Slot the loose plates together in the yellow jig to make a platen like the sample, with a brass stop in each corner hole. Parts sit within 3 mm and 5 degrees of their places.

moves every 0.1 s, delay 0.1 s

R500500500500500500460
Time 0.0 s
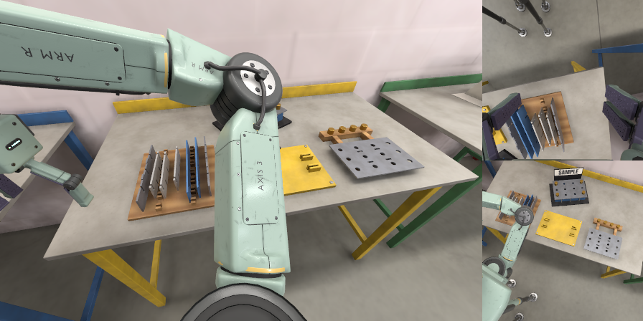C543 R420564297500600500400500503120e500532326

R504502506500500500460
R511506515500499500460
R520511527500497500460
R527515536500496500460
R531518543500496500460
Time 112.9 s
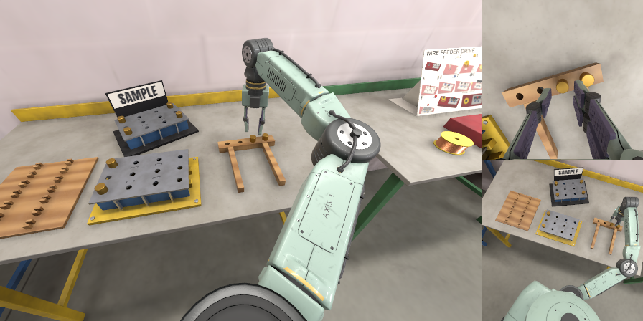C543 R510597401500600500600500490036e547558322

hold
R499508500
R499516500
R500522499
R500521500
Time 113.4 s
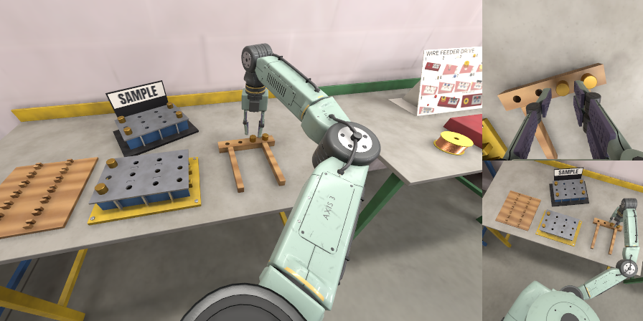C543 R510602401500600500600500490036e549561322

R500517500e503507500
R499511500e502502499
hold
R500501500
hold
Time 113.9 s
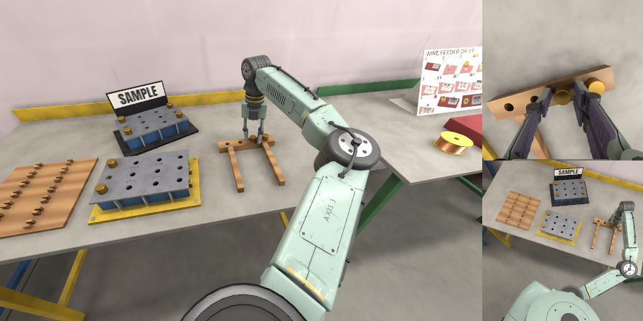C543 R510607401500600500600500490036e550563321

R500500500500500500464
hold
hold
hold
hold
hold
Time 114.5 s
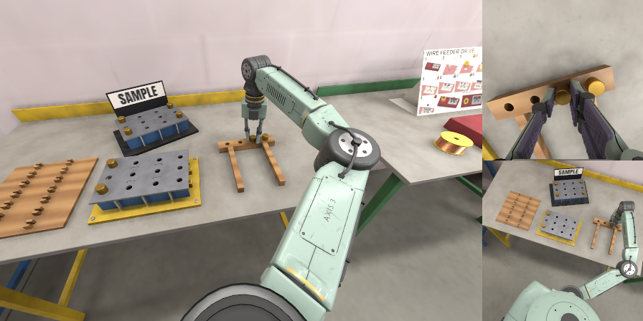C543 R510607401500600500600500490024e550563321

hold
hold
hold
hold
R500490500
R499478499
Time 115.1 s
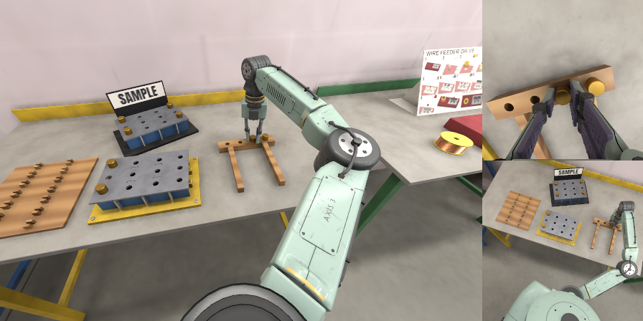C543 R510607401500600500600500490023e550562321

R495464497
R488459493
R475466486e492481500
R463480479e494486500
R457492474e495493501
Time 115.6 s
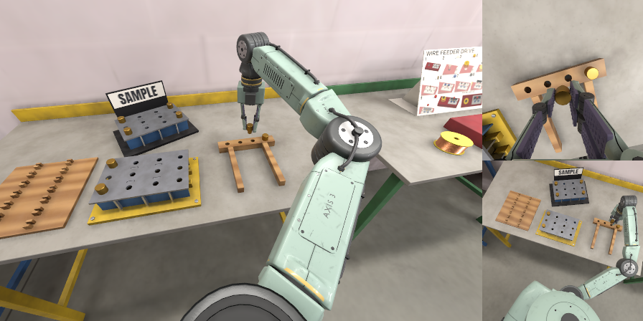C543 R503591397500600501600500490023e546554321

R455497473e494497503
R454499473e492498504
R453498474e489497506
R454498474e486496507
R454498473e484497508
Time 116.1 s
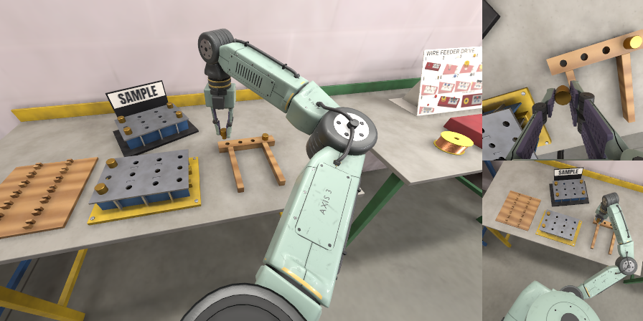C543 R479589383501600501600500490023e542552324

R454498473e482496508
R453498473e480495508
R456498474e479494508
R460499476e479496508
R471504483e485500506
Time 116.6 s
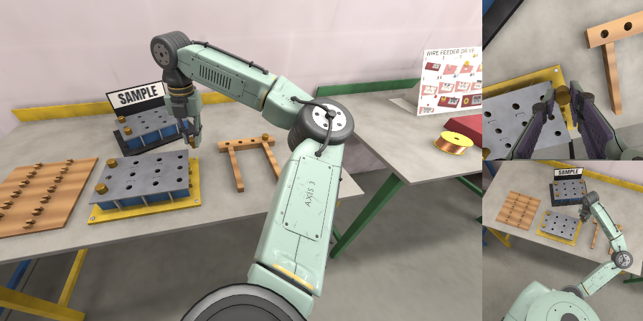C543 R456588369501600500600499490023e532550328

R482510490e492504504
R493509496
hold
hold
hold
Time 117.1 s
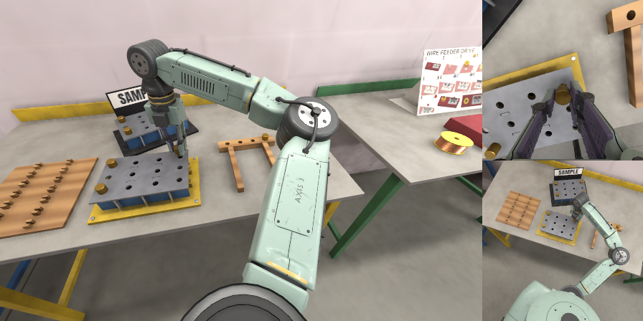C543 R449591365500600500600500490023e529551329

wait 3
R501499500
hold
hold
R500500500
hold
R500501500
R500503500
R499504500
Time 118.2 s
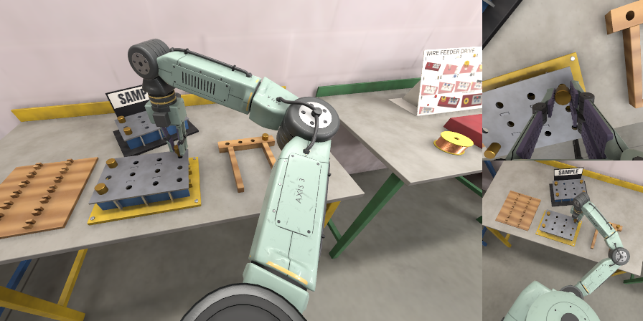C543 R450591366500600500600500490023e530551329

R499505500
R500506499
R500508499
R500509500
R500509500
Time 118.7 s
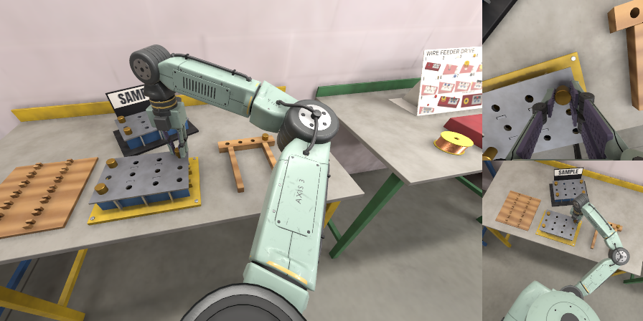C543 R450595365500600500600500490023e530553329

R500507500
hold
hold
R500501500500500500513
hold
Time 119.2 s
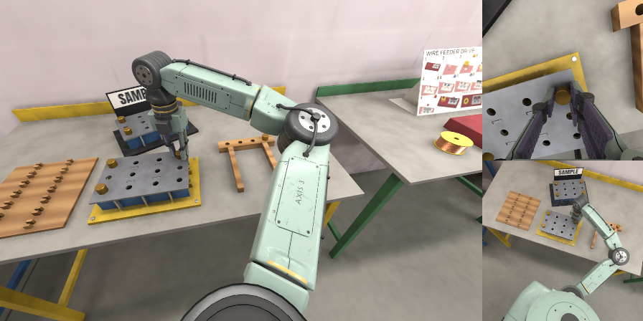C543 R450597365500600500600500490023e530554330

hold
hold
R500500500
hold
R500494500
R500482500e497489498
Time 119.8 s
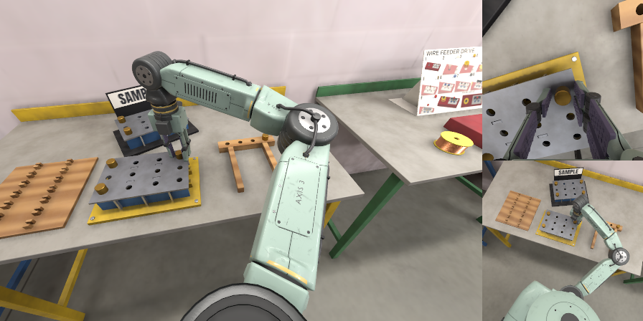C543 R450597365500600500600500490036e530554329

R510477505e503487495
R527482514e514493492
R543491522e523500490
R549498526e525504490
R550501526e524506490
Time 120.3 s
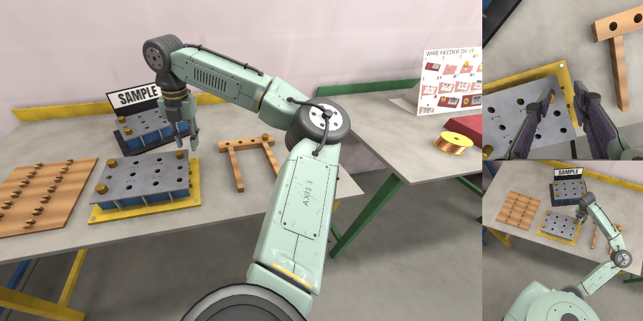C543 R462589372500600500600500490036e537551326

R552501527e522505490
R551502526e519502490
R550502526e516493488
R551502527e513492489
R551501527e510496492
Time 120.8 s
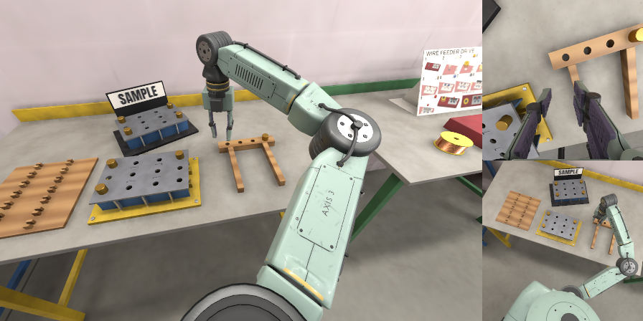C543 R488590385500600500600500490036e547551320

R552501527e508501495
R551502526e506504497
R550503526e502504500
R548506525e499504503
R538510520e499505503
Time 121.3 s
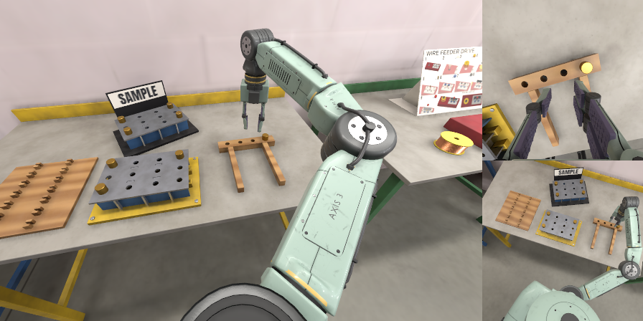C543 R514591399499600500600501490036e549553319

R522517511
R509517505
hold
hold
R499499500500500500500
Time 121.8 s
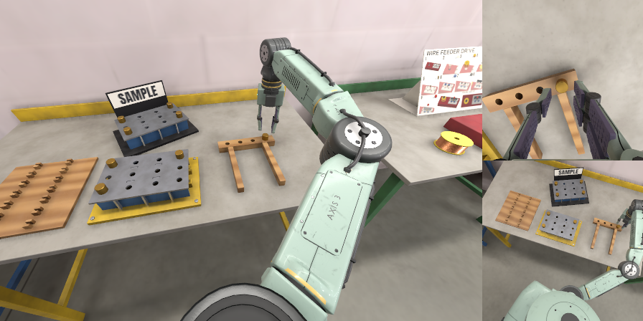C543 R522597403500600500600500490036e550556319

R499500500
hold
hold
R500508500
R499517500
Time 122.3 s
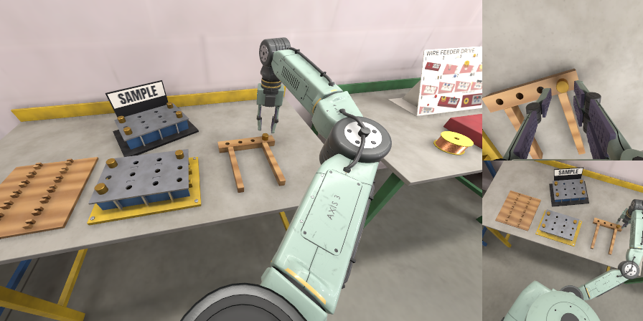C543 R522597403500600500600500490036e550556320

R500523500
R500522500
R500516500
R500510500e502502499
R500505500
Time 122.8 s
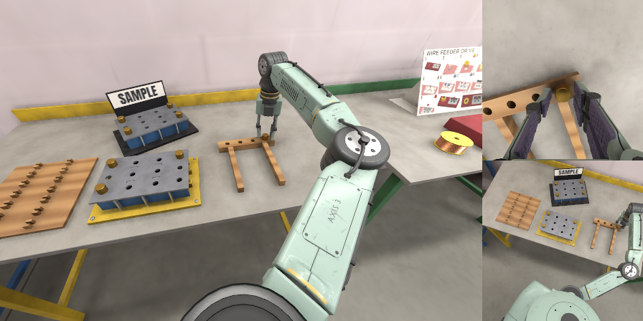C543 R522606403500600500600500490036e552561319

R500501500
hold
R500500500500500500464
hold
R500500500
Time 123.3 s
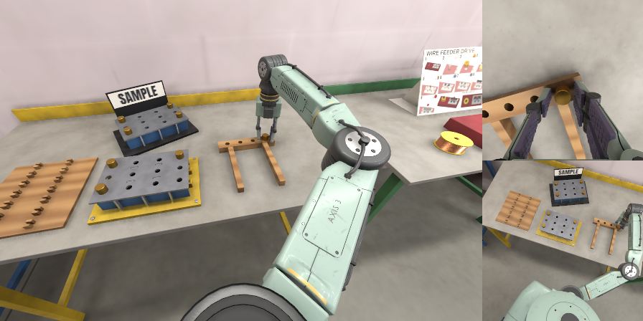C543 R522607403500600500600500490033e552561319

hold
hold
hold
hold
hold
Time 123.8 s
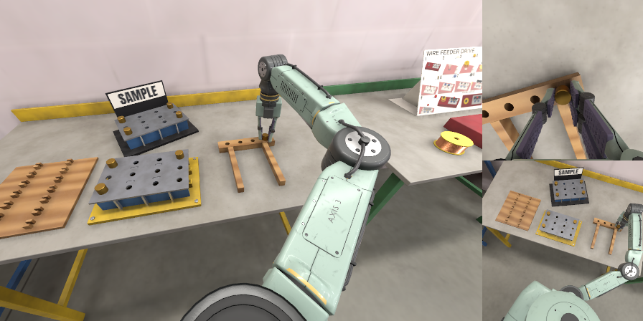C543 R522607403500600500600500490023e552561319

hold
hold
R500487500
R499474499
R493460494
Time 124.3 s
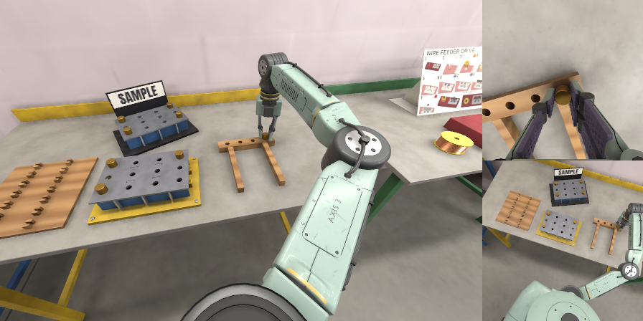C543 R522602403500600500600500490023e551559319

R485458486e497477495
R472468475e503480491
R462484465e509489489
R458495461e510495490
R457498460e507496493
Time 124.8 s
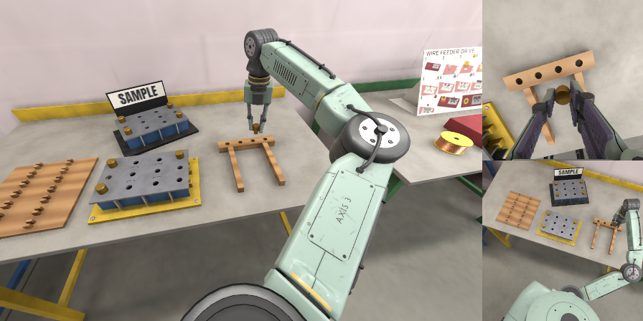C543 R507590390500600501600500490023e554551315

R457498460e503496496
R455499459e500495498
R456499460e497494500
R455498459e495494502
R457498460e492494504
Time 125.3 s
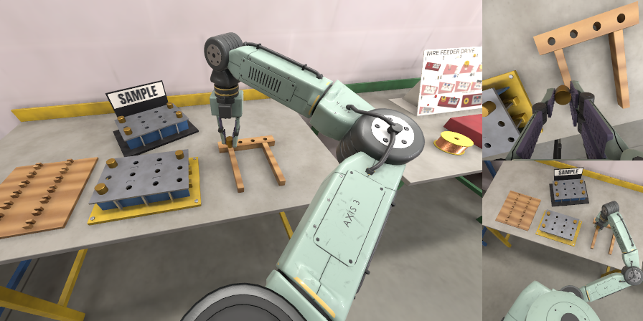C543 R485589369500600501600500490023e554548314

R455499459e489492505
R456499460e485491507
R457498460e483490508
R457498461e480490509
R460499464e479491509
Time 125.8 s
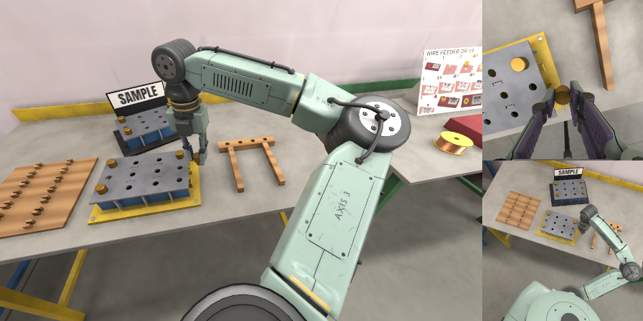C543 R463588349500600500600500490023e546543317

R472505474e485496508
R483510485e492501506
R494509494
R498504499
hold
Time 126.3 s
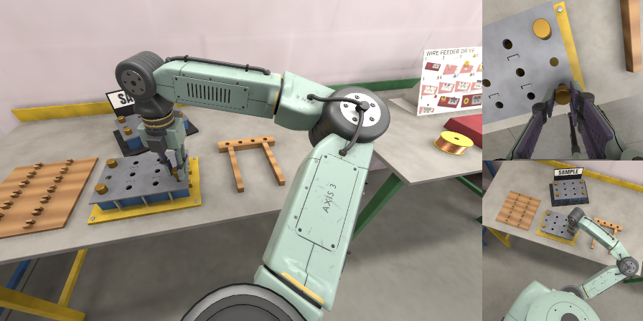C543 R455591341500600500600500490023e542542319

hold
R500501500
R499503500
R499505500
R500506500
R500507500
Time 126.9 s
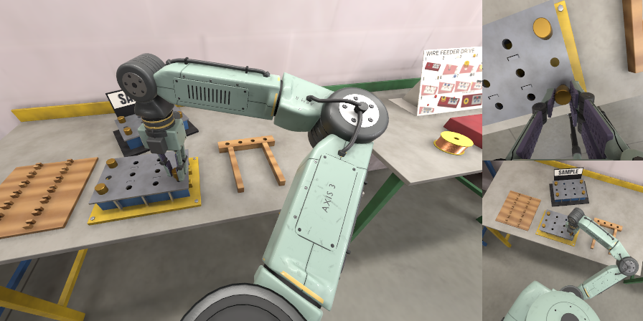C543 R454593341500600500600500490023e542543320

R500508500
R500509500
R500508500
R500505500
hold
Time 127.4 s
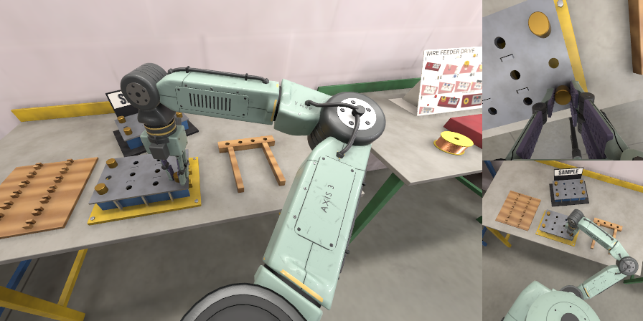C543 R454597341500600500600500490023e542545321

hold
R500501500500500500513
hold
hold
hold
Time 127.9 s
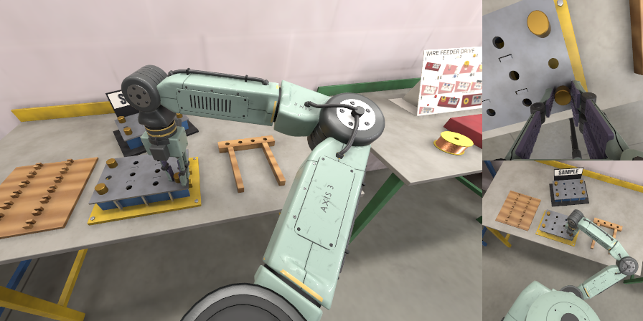C543 R454597341500600500600500490034e542545321

hold
hold
R500495500500500500540e499495498
R500486500500500500540e499492497
R501475498500500500540e499488495
R503465495500500500540e499484493
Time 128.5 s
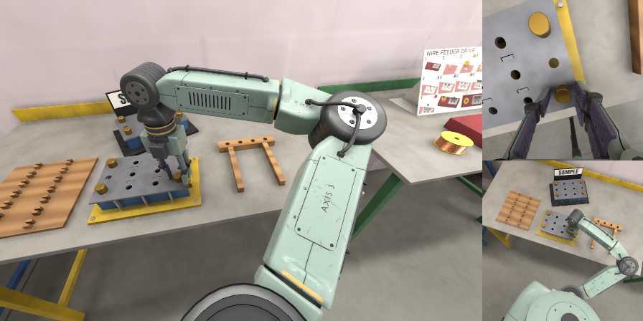C543 R454593341500600500600500490047e542543320

R507462488500500500540e503483489
R512464479500500500540e510485485
R515471474500500500540e513488484
R515477475500500499540e513490485
R511483480499500499534e509493489
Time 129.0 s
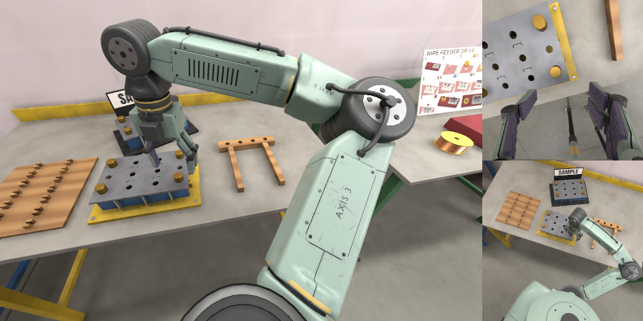C543 R459576332499600501600501490090e546535312

R507489487
R504494494499500500500
hold
hold
hold
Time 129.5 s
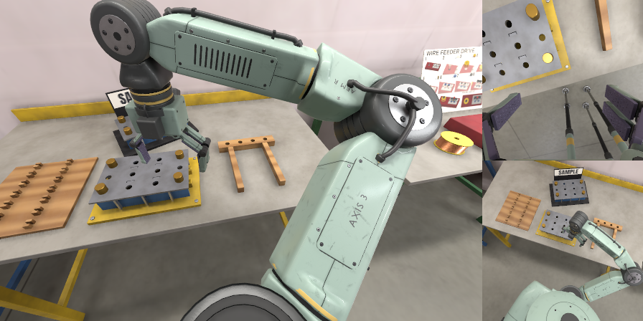C543 R462572327500600500600500490120e548534311

hold
hold
hold
hold
hold
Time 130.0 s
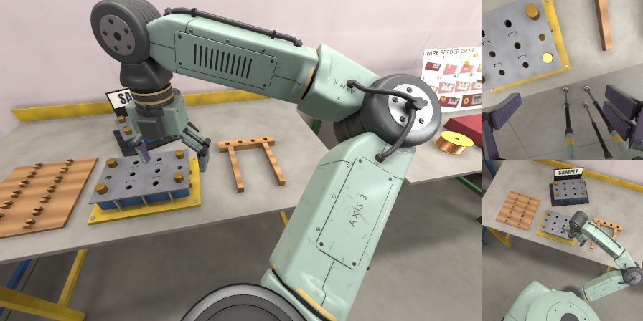C543 R462572327500600500600500490120e548534311

hold
hold
hold
hold
hold
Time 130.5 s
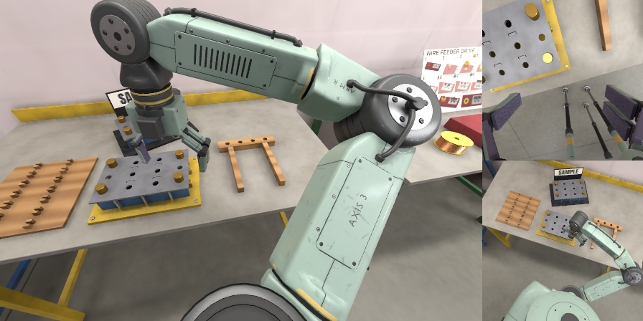C543 R462572327500600500600500490120e548534311

done
